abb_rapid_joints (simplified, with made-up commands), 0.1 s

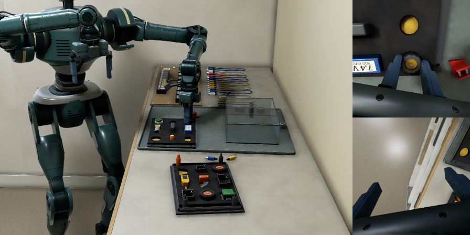R joints 111 22 -92 87 -71 97 -114, 465 -64 269, 0 0 -100, 0 100 0, 110. L joints 77 65 -90 103 82 -80 84, 438 328 33, 0 -1 -100, -71 71 -1, 32. Torso joints 354. Base. Camera 2047 -583 772, -82 44 -37, 47 88 0
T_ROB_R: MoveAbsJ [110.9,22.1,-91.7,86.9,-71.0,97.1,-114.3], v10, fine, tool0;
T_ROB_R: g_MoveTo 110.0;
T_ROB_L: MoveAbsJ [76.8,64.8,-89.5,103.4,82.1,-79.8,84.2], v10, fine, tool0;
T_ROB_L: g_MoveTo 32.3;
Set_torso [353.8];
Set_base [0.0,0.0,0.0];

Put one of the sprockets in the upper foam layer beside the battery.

T_ROB_L: MoveAbsJ [76.9,64.9,-89.5,103.5,82.1,-79.8,84.2], v10, fine, tool0;
T_ROB_L: g_MoveTo 49.3;
Set_base [0.1,-0.1,0.0];
